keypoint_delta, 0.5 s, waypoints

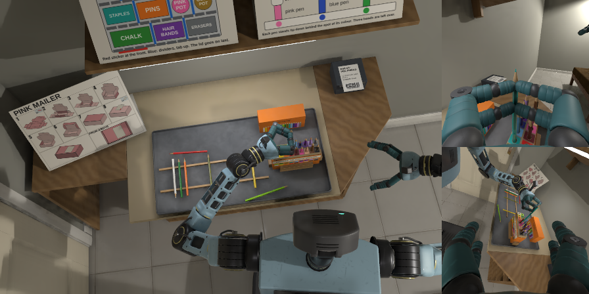R 327 1411 506, -87 45 20, -5 -49 87, 112, tips 19 -66 131, 19 66 131, -19 66 131, -19 -66 131. L 93 1500 666, 86 1 51, 51 0 -86, 0, tips 19 7 109, 19 -7 108, -19 -7 109, -19 6 107. Base. Camera 1729, -10 92 38, 99 10 0

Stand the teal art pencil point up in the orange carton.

R499500500i500500500m500500500r500500499 L501570501500506499500506499t500495496i500508494m500510491r500494496 B500500500
